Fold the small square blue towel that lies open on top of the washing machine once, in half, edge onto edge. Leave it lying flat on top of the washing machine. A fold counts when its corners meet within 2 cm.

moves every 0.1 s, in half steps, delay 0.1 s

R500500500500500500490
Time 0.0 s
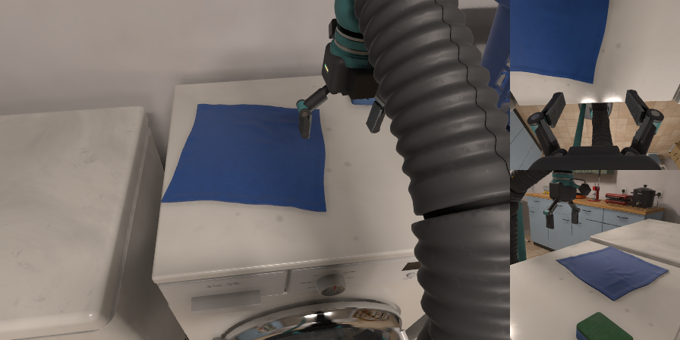C547 R533578343500600500599500511096e547570261

R485504500500502500500
R459510502500504500479
R432516501500506500500
R412520501500506500470
R402522502500506500500
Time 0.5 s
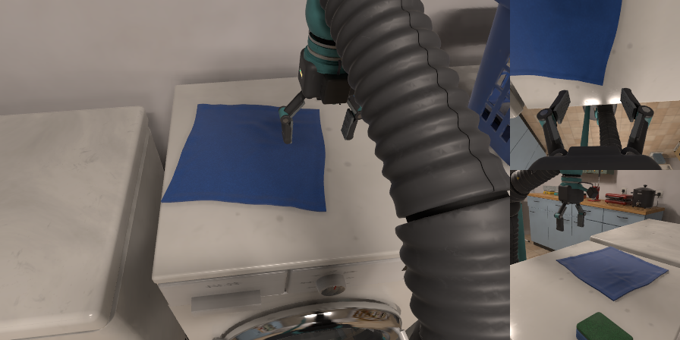C547 R520581343501600501600499507066e544570262

R398524503499506503488
R398524503499508503500
R398526503501508502487
R400526503501506502500
R400528503499506503487
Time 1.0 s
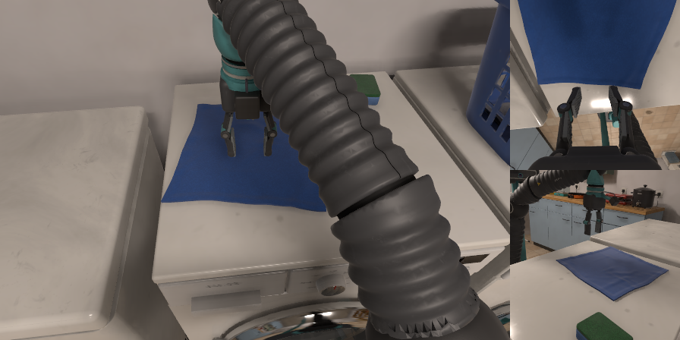C547 R493588344501600501600499500044e537572268

R400532503499506503500
R400532503500506500500
R402534504500506500500
R402540504499506503500
R421536501499508503500
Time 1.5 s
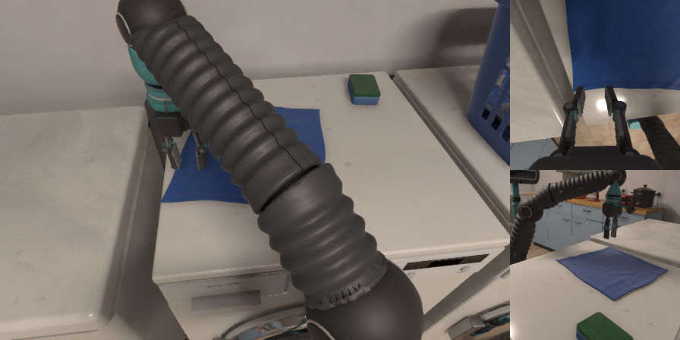C547 R467597344501600500600499495034e524577277

R445530501501508502500
R472518502
hold
hold
R500500500
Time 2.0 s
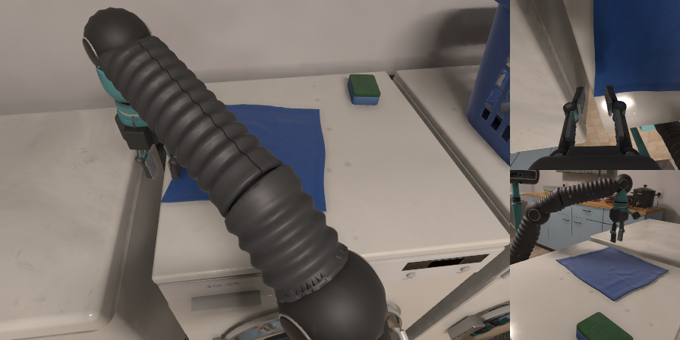C547 R459601345500600500600500491034e520578278

R500500500
R499508498
R499522494
R500532491
R501528493
R500524496
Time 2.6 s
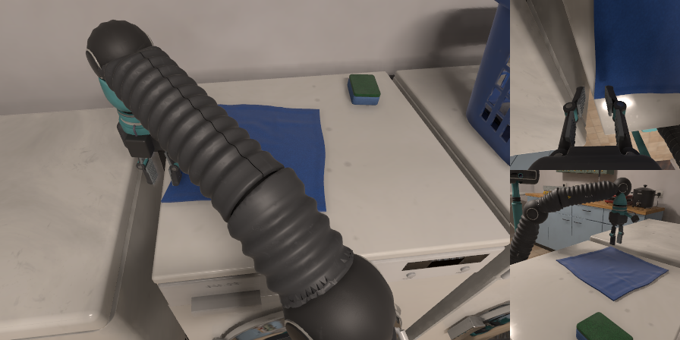C547 R459606343500600500600500491034e522577276

R499522498
R502516499
R500512500
hold
R500504500
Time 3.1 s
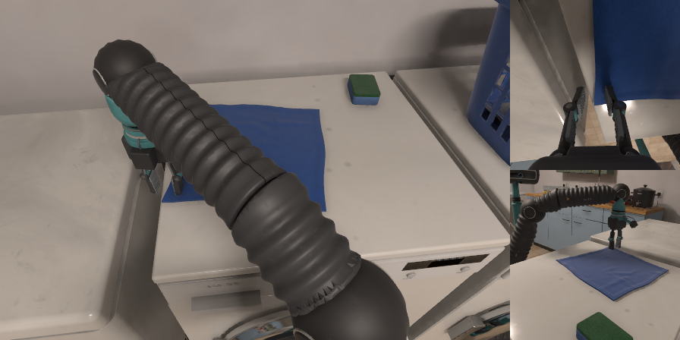C547 R459611343500600501600500491034e523576275

hold
hold
R502504499498502501492
R506502499498502501483
R509502500500500500500
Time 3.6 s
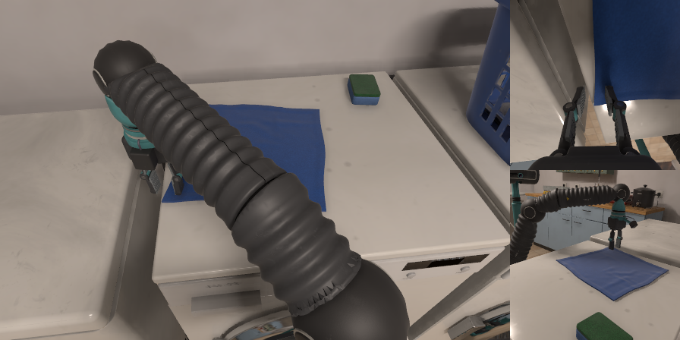C547 R459611343500600500600500491033e523576275

R509502500500500500475
R508502498
R511502499500500500494
R511504499500500500495
R509504500
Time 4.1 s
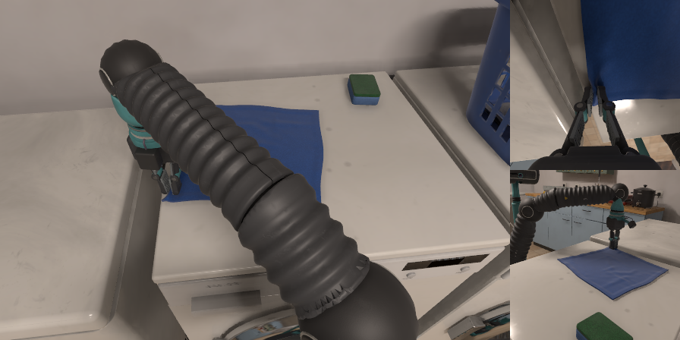C547 R462610343500600500600500491004e525575273

hold
hold
R502504499500500500490
hold
hold
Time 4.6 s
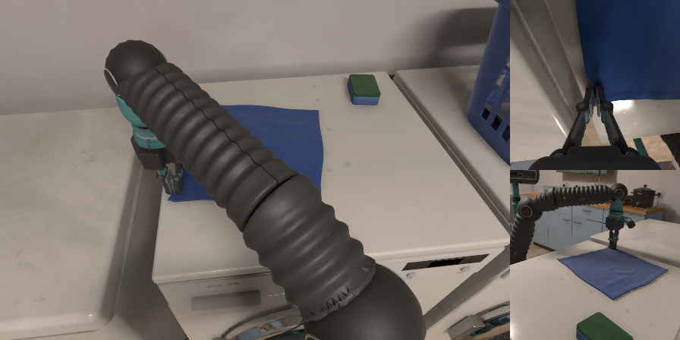C547 R463610343500600500600500491003e526575273

R504484500499500503500
R511464499500500504500
R522440499501498506500
R532426498500498509500
R545422497501500511500
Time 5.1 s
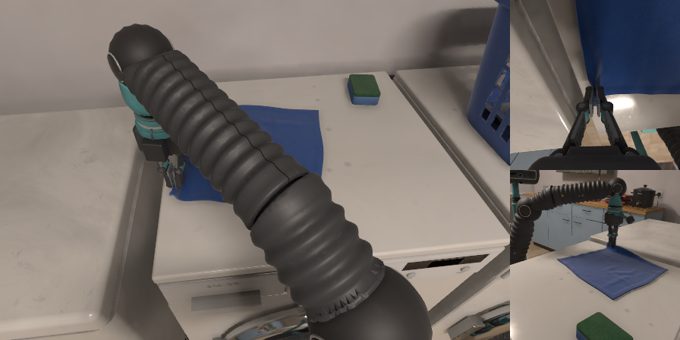C547 R466601342496600501600504491003e528575272

R553428495501500511500
R564436495501500511500
R570444494501500511500
R578454492501500511500
R581466493502500510500
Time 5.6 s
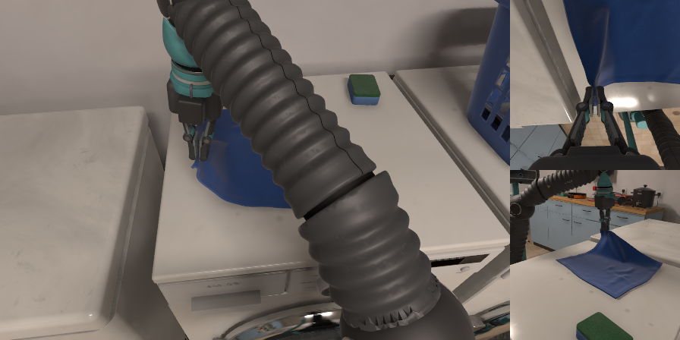C547 R482584341486599501599514491003e537572268

R573480495502500508500
R557490495501500506500
R532496498
hold
R500500500500500500500
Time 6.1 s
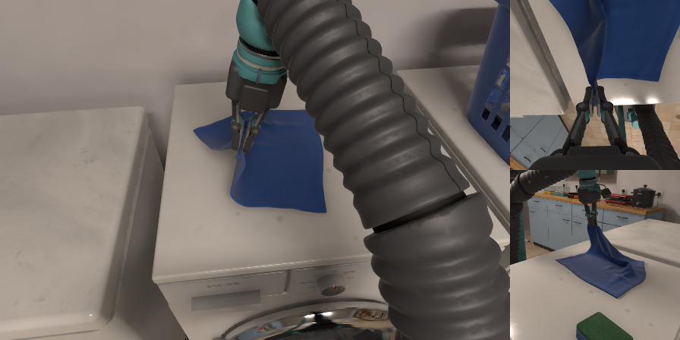C547 R496580340480598502597521491003e542570262

hold
hold
hold
hold
R518502496500500504500
R540504492500500509500
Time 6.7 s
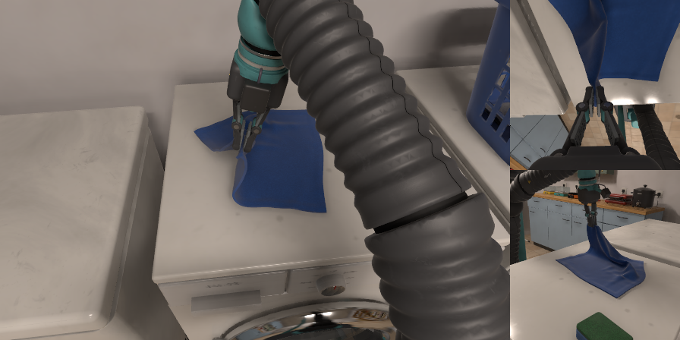C547 R496580340479598502597521491003e543570261

R567510487500498515500
R579520485501498517500
R585530483502498519500
R580540483502498519500
R575552485502498519500
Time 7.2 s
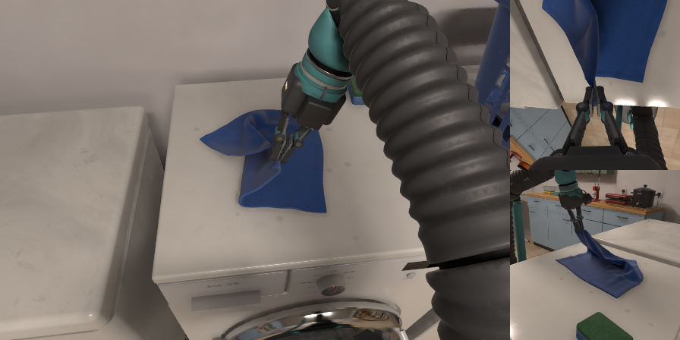C547 R515585336464593502593536493003e549569245

R567560487502496519500
R550558490501498517500
R532548494501498513500
R516528497501498506500
hold
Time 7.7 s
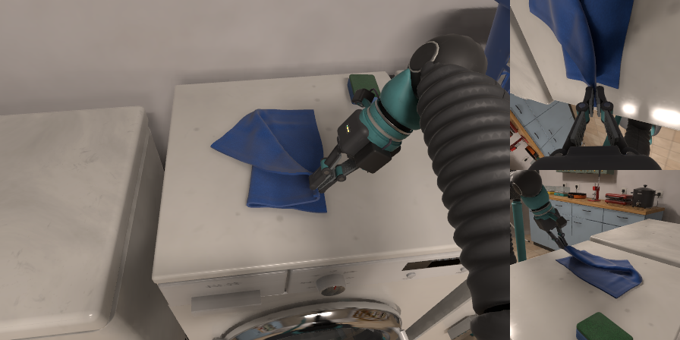C547 R529599333450587503587550496003e548570238

hold
hold
R504520503
R508538503500500500514
R508538503500500500511
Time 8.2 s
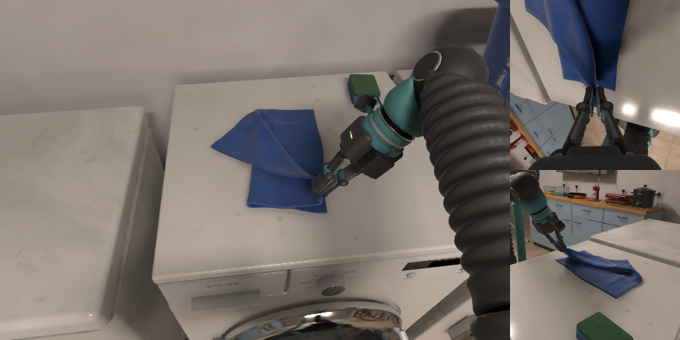C547 R530602334450587502587550496003e548570238

R507526501500500500525
R510512502
R513500500500500500519
R515492500
R515488500
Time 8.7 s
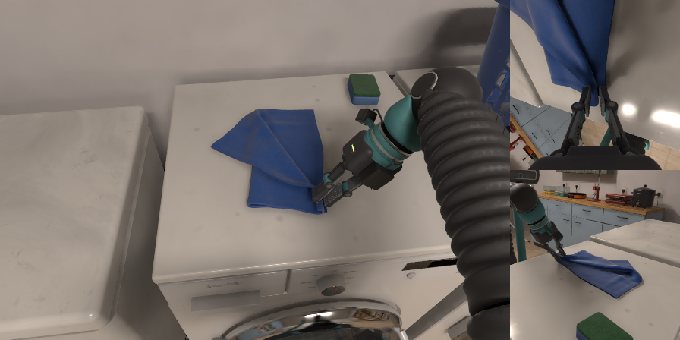C547 R532607334450587502587550496015e548570238

R504480505501494493500
R492474512504486485500
R468474526505482482500
R449476537503482483500
R431480550503482483500
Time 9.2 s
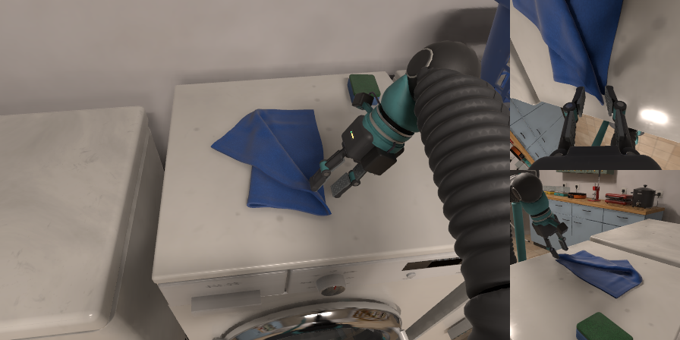C547 R529601338459591500591541506034e549569245

R421484557503482483500
R414490558504482485500
R414494558506482484500
R414496558506482484500
R412500558504482485500
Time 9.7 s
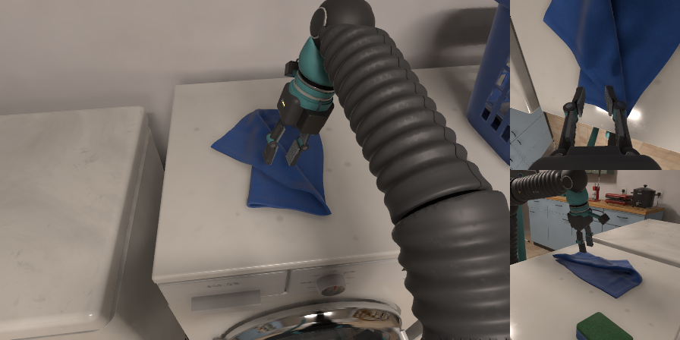C547 R508597353475597498594525523034e544571267

R412504558504482485500
R412508558504482485500
R415512559504482485500
R419516558505482482500
R436516543505482482500
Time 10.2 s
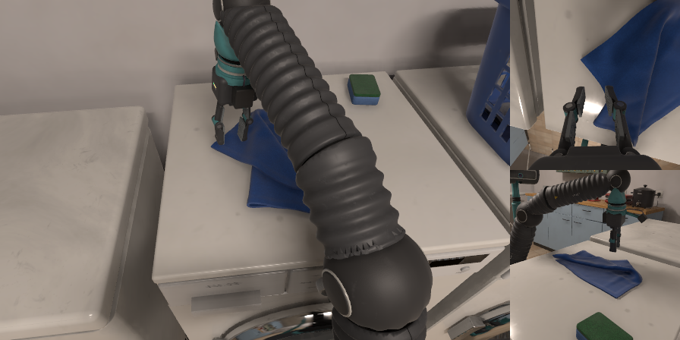C547 R485599368491600498591509539034e526583292

R460516528504484485500
R484508514503490492500
hold
hold
R500500500
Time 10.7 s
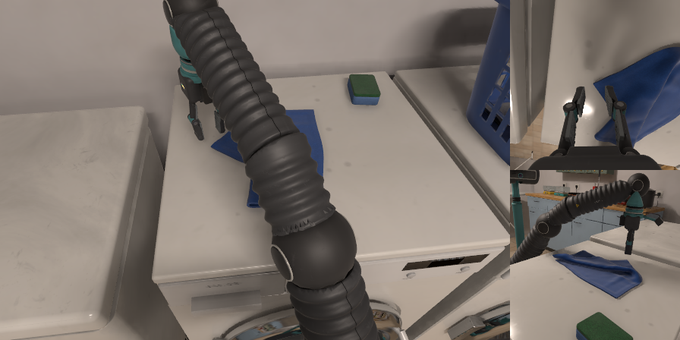C547 R477601373500600500588500548034e520588299

R500502500
R497514499
R496526497
R496530495
R496526497
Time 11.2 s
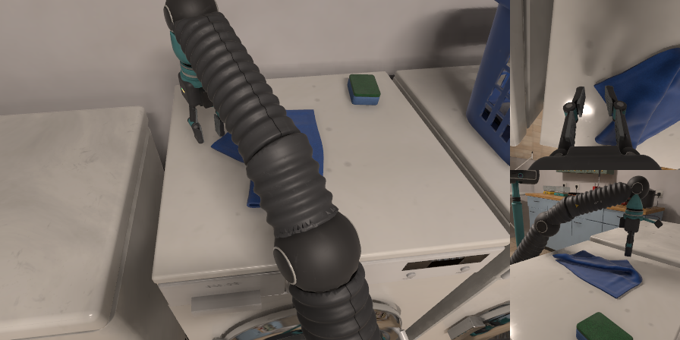C547 R476605373500600500588500548034e521586296

R497522499
R500518500
R502514499
R502512499500500500492
R503504501
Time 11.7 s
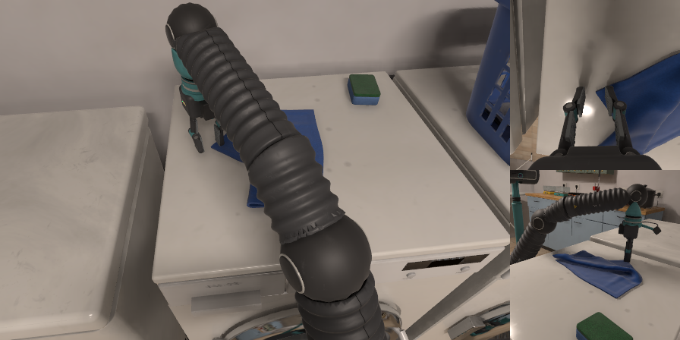C547 R476611373500600500588500548034e522584294

R504502505500500500483
R507502506
R509502505500500500476
R509502505
R509502505500500500495
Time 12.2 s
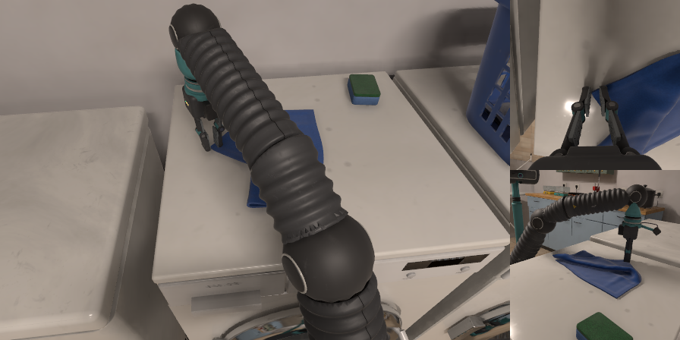C547 R478611374500600501588500548009e523584294

R509502505
R509502505
hold
hold
hold
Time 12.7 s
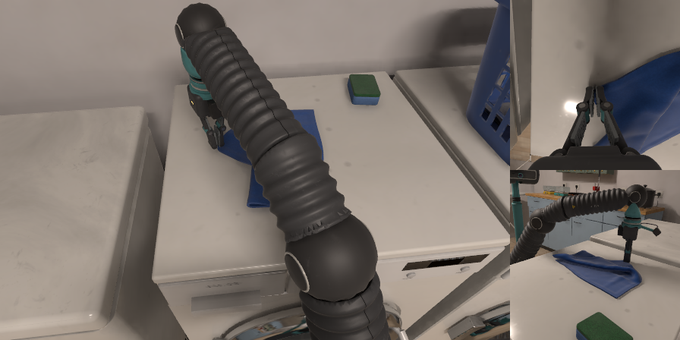C547 R479611374500600500588500548003e523584294

R505482502502500504500
R511462506506500508500
R524438509511500515500
R532422512513500518500
R543418517514500520500
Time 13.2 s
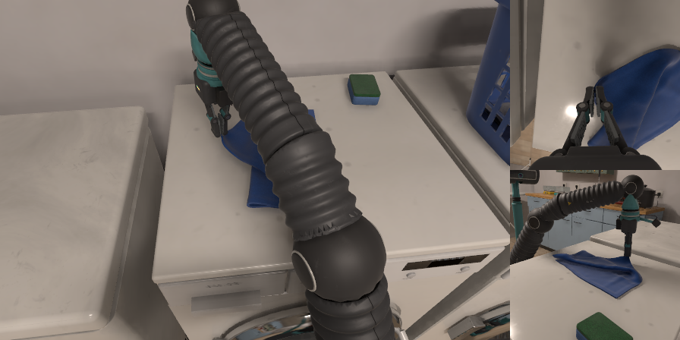C547 R484598376490599507587505548003e527583294

R551428525513500518500
R564436528512500516500
R570446531512500516500
R576460535511500515500
R579476538511500515500
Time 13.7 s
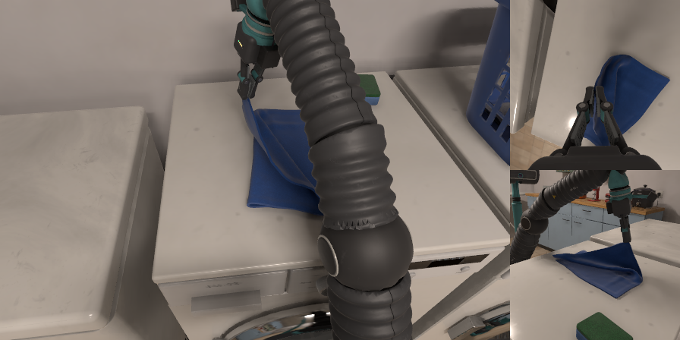C547 R501583384475595518586513549003e536583297

R583494541507500515500
R584506538500498515500
R580526540495498513500
R577540537492498515500
R569554534487496515500
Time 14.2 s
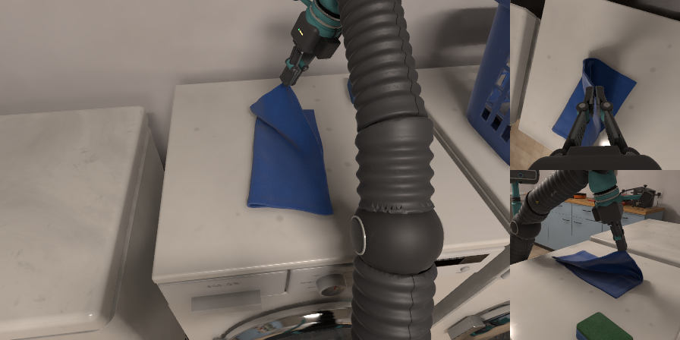C547 R522586394462591517583525550002e547586303

R563564530486496513500
R547560525487496510500
R534548515489498510500
R518528509
R505508502498500501500
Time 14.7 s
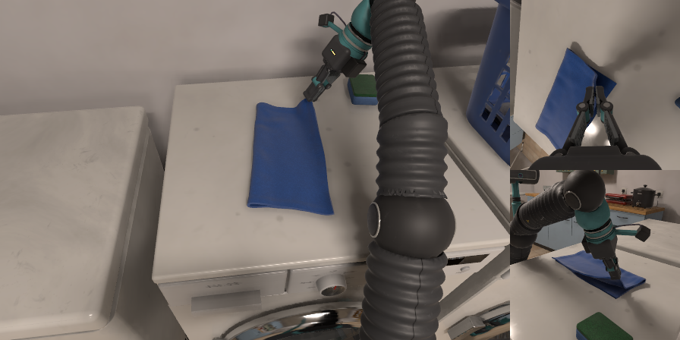C547 R534600400453588507578538549002e554590309

hold
hold
hold
R509516505500500513500
R519532507501500526511
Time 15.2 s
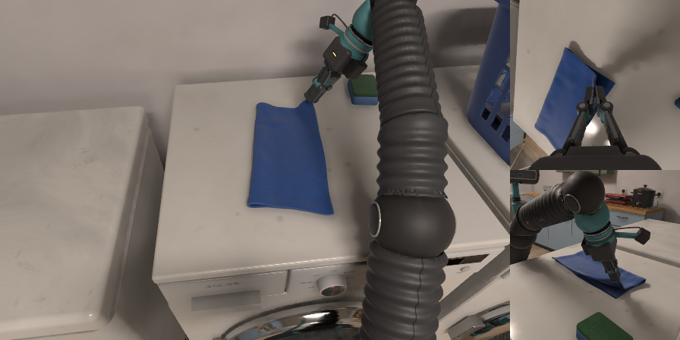C547 R534601400450587506577541549002e555589308

R521536508502500528500
R515524504501500522525
R514512507501500511500
R512500508502500504514
R512492508
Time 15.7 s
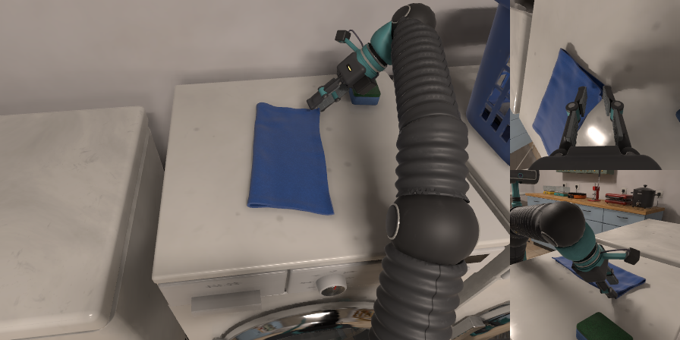C547 R538606402437578507570552550034e559588306

R514488507501500497505
R513478499500500487500
R508470489500500476504
R505460469498500472500
R504454447497500470504
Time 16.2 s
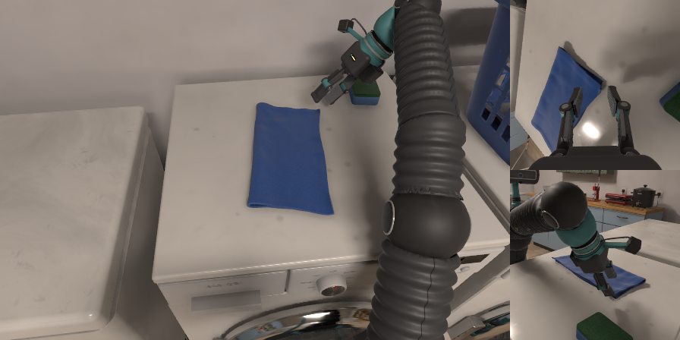C547 R541600400449586507576541550043e558590309

R500450425496500469500
R498454410496500469505
R496458402496500469500
R497464398495500469504
R494476397494500468500
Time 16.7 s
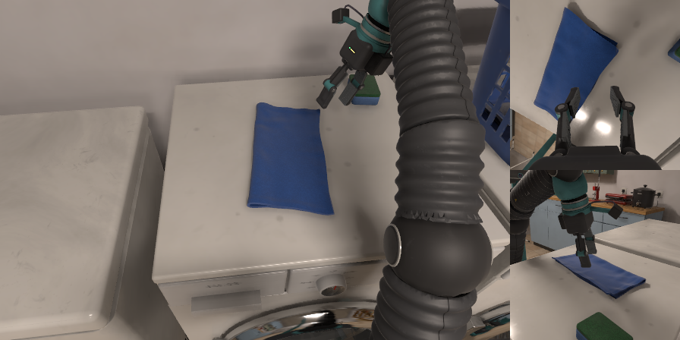C547 R541588376475597504585520549055e551578289

R495486399494500468505
R496498420495500469500
R501506449495500471500
R501508478496500482500
hold
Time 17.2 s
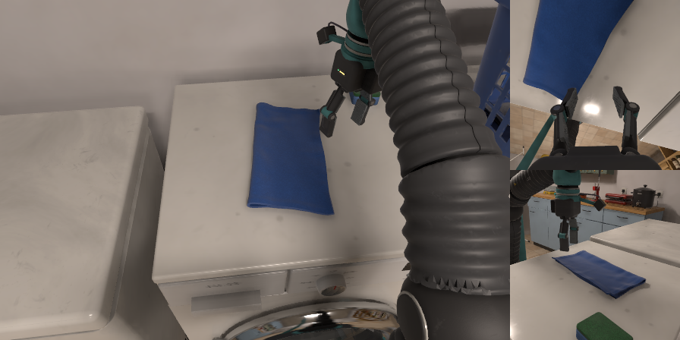C547 R540588359499600501588500548060e547572272

hold
R500500500
hold
hold
hold
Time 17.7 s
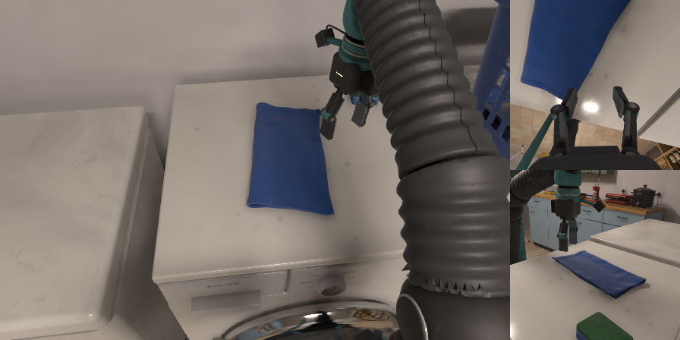C547 R540588359500600500588500548060e547572272

hold
hold
hold
hold
hold
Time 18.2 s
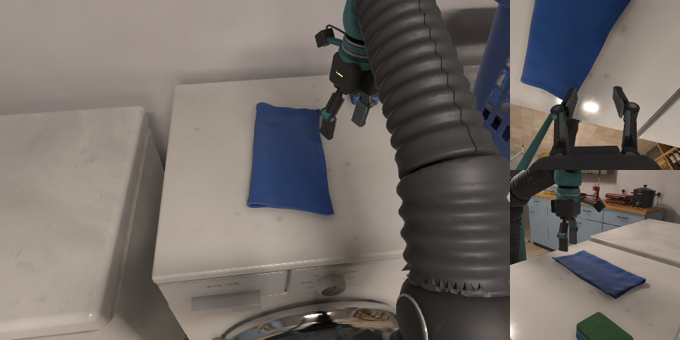C547 R540588359500600500588500548060e547572272

done
